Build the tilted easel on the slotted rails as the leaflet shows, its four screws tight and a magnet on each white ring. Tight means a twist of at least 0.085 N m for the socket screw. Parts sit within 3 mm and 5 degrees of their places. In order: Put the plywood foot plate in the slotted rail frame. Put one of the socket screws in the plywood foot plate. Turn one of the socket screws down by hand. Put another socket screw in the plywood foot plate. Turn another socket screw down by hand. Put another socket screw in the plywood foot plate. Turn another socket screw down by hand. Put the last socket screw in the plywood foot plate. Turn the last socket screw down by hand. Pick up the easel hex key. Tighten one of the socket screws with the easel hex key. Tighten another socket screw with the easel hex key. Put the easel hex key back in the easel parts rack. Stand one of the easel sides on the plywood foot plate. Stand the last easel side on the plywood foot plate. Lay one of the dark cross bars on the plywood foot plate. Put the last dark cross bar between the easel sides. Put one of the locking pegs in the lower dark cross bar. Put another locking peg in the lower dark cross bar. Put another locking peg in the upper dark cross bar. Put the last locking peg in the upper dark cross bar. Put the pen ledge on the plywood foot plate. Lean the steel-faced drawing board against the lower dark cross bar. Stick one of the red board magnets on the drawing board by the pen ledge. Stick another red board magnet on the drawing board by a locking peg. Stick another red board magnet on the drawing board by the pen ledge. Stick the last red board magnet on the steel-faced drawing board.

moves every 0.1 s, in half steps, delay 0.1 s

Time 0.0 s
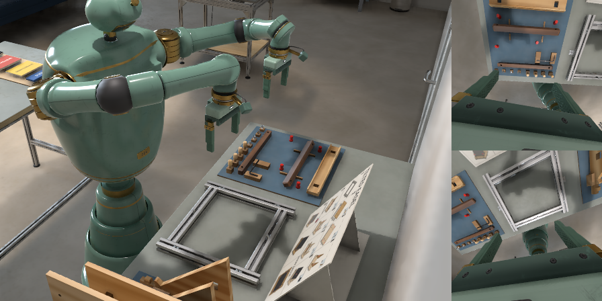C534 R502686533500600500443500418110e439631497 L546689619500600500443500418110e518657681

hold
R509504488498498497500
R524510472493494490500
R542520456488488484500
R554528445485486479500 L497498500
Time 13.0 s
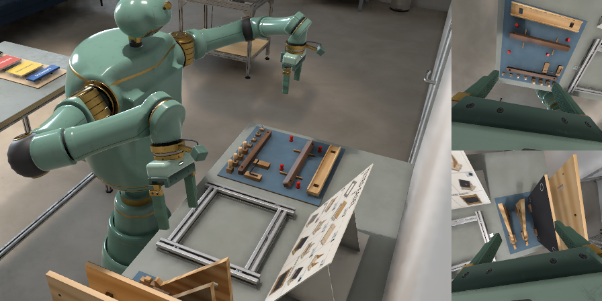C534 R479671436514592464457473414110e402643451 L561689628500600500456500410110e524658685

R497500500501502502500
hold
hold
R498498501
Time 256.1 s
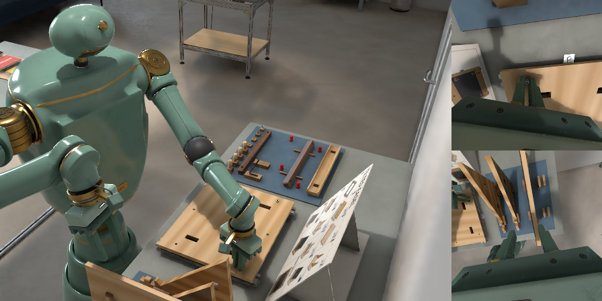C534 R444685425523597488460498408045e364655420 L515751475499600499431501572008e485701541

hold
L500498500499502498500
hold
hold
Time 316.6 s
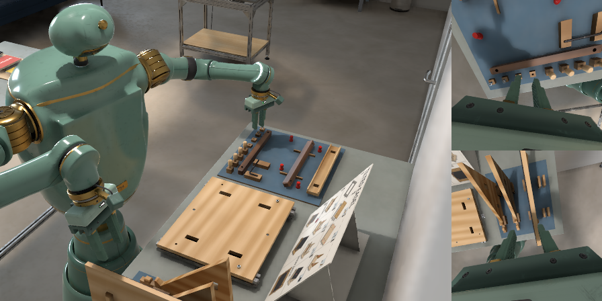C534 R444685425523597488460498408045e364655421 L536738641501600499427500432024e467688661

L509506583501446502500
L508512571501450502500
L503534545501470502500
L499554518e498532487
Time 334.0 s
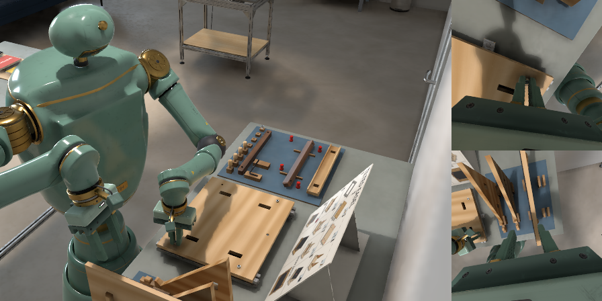C534 R444685425523597488460498408045e364655420 L469751496499600500404499529008e493711562

L504498499500524500500
L504498499500512500500
hold
hold
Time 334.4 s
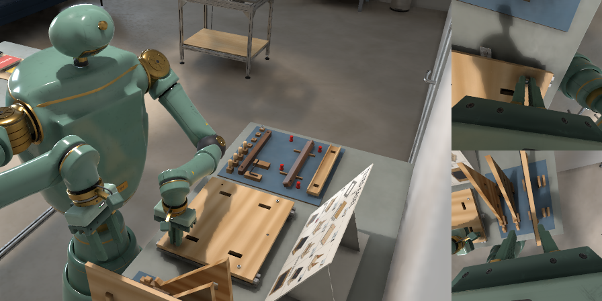C534 R444685425523597488460498408045e364655420 L469751496499600500409499542008e493711562

L504498499499504498500
L504498499499530498500
L504498499499556498500
L504498499499570498500
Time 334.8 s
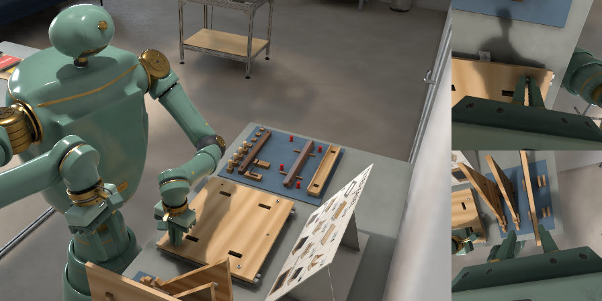C534 R444685425523597488460498408045e364655420 L469751496499600500416499555008e493712562

L504498499499574498500
L504498499499574498500
L504498499499574498500
L504498499499574498500
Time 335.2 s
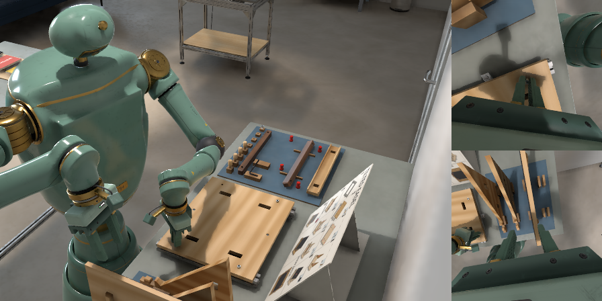C534 R444685425523597488460498408045e364655420 L470751496499600500456499590008e492712562

L504498499499574498500
L504500499500574500500
L504500499500574500500
L504498499499574498500
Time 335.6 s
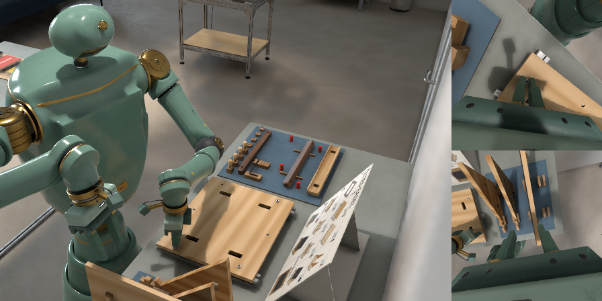C534 R444685425523597488460498408045e364655420 L470751496499600501509499600008e491713562

L504498499499574498500
L504498499499574498500
L502498499499574498500
L502498499499574498500
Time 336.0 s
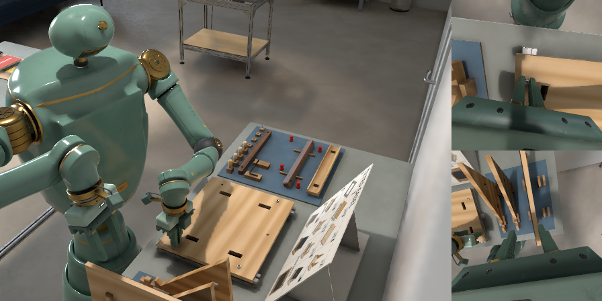C534 R444685425523597488460498408045e364655420 L470751496499600501559500581008e491714562

L503498500498574501500
L504498499498574501500
L504498499499574498500
L504498499499574498500
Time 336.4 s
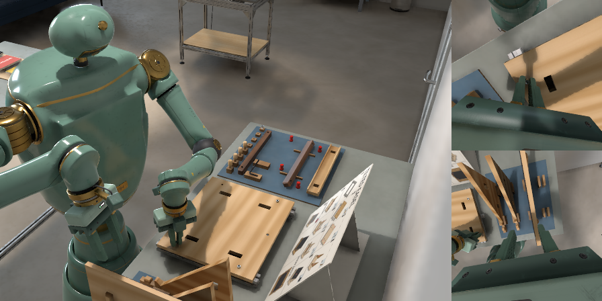C534 R444685425523597488460498408045e364655420 L470751496499600501592501538008e490715562

L504498499499574498500
L504498499499574498500
L503498500499574498500
L503498500500574500500
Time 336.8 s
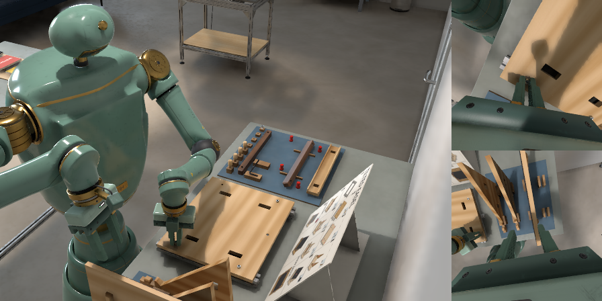C534 R444685425523597488460498408045e364655420 L470751495499600501599501485008e489715562

L504498499500574500500
L504498499499572498500
L504498499499574498500
L504498499499570498500
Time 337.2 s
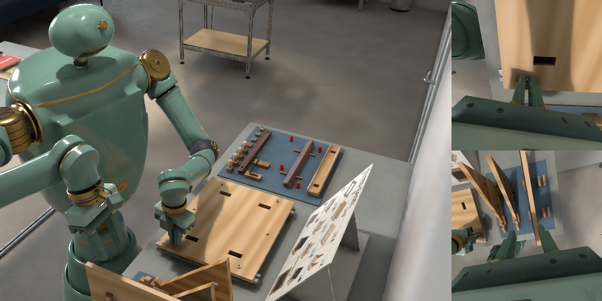C534 R444685425523597488460498408045e364655420 L469751495500600501577501436008e488716562

L504498499500544500500
hold
L504498499499502498500
hold
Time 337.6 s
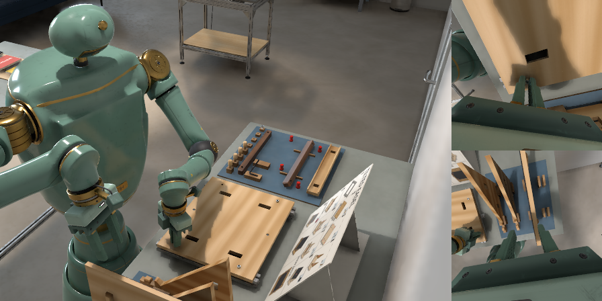C534 R444685425523597488460498408045e364655420 L469751495499600501557501418008e487717562

hold
L500500500500500500507
hold
hold
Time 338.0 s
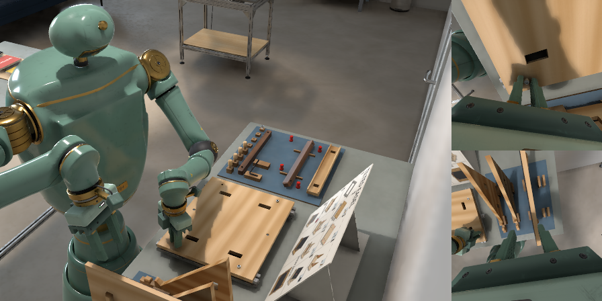C534 R444685425523597488460498408045e364655420 L469751495500600501557501418016e487717562

hold
hold
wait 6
L500498500500486500500
L501498502500462500500
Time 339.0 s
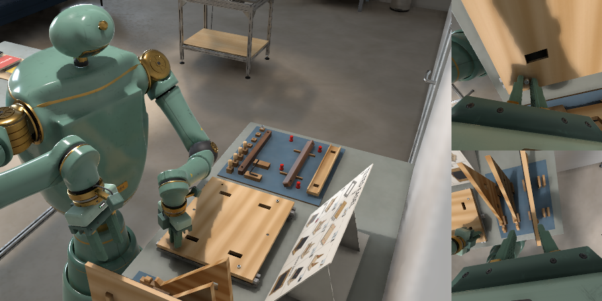C534 R444685425523597488460498408045e364655420 L469751495500600501558501419015e487717562

L501500502500444500500
L500500503500438500500
L498500501500436500500
L498498501500438500500
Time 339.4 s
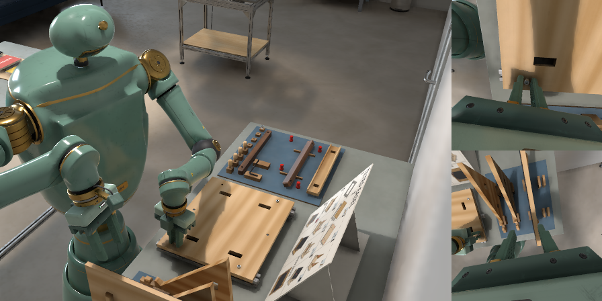C534 R444685425523597488460498408045e364655420 L470751496499600501586501448015e489715563

L500498503500438500500
L500498500500438500500
L500500500500438500500
L500500500500438500500
